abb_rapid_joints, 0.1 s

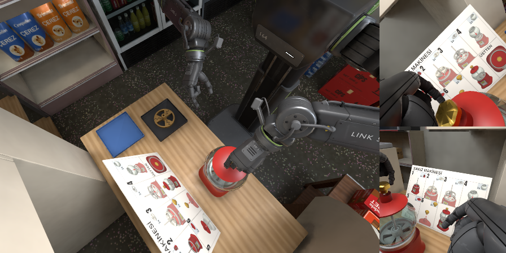R joints 73 53 -77 132 53 -52 92, 443 -24 1163, -9 63 -77, 99 14 0, 37, tips 12 5 104, 12 74 106, 6 36 62, -9 34 55, -18 32 50. L joints 121 53 -120 121 69 -61 71, 511 190 1167, -2 0 -100, -100 4 2, 28, tips 12 -12 104, 13 -69 106, 5 -36 59, -8 -33 51, -18 -33 46. Torso joints 853. Base. Camera 682 199 1667, -25 -31 -92, -77 64 -1
T_ROB_R: MoveAbsJ [73.5,52.5,-76.5,132.1,53.2,-52.2,92.1], vmax, fine, tool0;
T_ROB_R: g_MoveTo 37.5;
T_ROB_R: Set_thumb [12.3,5.0,104.4];
T_ROB_R: Set_index [12.3,73.8,105.6];
T_ROB_R: Set_middle [5.6,36.3,62.2];
T_ROB_R: Set_ring [-8.8,33.9,55.3];
T_ROB_R: Set_little [-17.8,32.5,50.0];
T_ROB_L: MoveAbsJ [120.9,53.4,-120.1,120.5,68.9,-61.5,70.8], vmax, fine, tool0;
T_ROB_L: g_MoveTo 28.3;
T_ROB_L: Set_thumb [12.3,-11.7,104.4];
T_ROB_L: Set_index [13.0,-69.0,105.7];
T_ROB_L: Set_middle [5.3,-36.1,58.6];
T_ROB_L: Set_ring [-8.4,-33.5,50.9];
T_ROB_L: Set_little [-18.1,-33.1,46.2];
Set_torso [852.9];
Set_base [0.0,0.0,0.0];

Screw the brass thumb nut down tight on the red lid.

T_ROB_R: MoveAbsJ [73.2,52.6,-76.6,132.1,53.0,-52.1,92.1], vmax, fine, tool0;
T_ROB_R: g_MoveTo 36.8;
T_ROB_R: Set_thumb [12.2,5.1,104.4];
T_ROB_R: Set_index [12.3,73.9,105.6];
T_ROB_R: Set_middle [5.6,36.3,61.9];
T_ROB_R: Set_ring [-8.8,33.9,54.8];
T_ROB_R: Set_little [-17.8,32.8,49.4];
T_ROB_L: MoveAbsJ [124.4,39.7,-124.9,117.7,72.0,-78.8,109.7], vmax, fine, tool0;
T_ROB_L: g_MoveTo 28.4;
T_ROB_L: Set_thumb [12.5,-11.1,104.4];
T_ROB_L: Set_index [12.1,-68.0,104.8];
T_ROB_L: Set_middle [5.3,-36.3,60.9];
T_ROB_L: Set_ring [-8.4,-33.6,52.7];
T_ROB_L: Set_little [-17.8,-33.0,46.6];
Set_torso [854.3];
Set_base [0.0,0.1,0.0];
